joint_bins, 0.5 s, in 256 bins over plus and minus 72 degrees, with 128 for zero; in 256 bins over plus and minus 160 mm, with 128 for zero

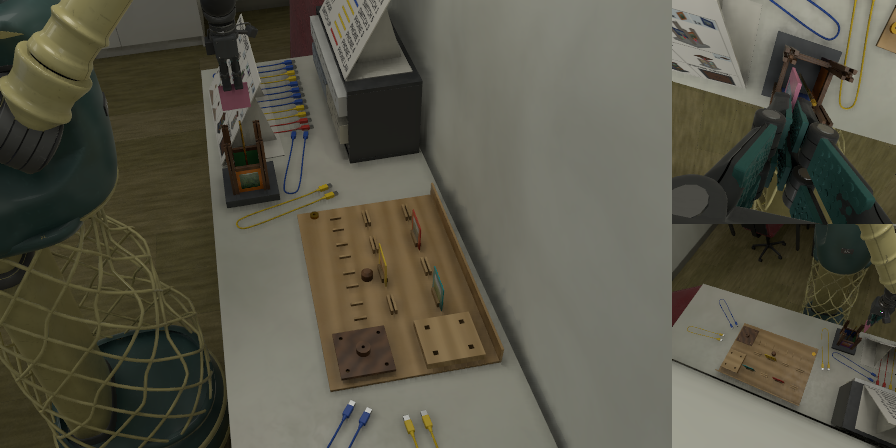R joints 136 -7 50 116 -49 -39 91, 496 187 1146, 0 0 -100, -9 -100 0, 2. Torso joints 837. Base. Camera 367 -1327 2068, 17 70 -70, 96 -29 -5

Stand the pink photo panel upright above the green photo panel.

125 124 124 127 125 134 130 1 128 128 128 128
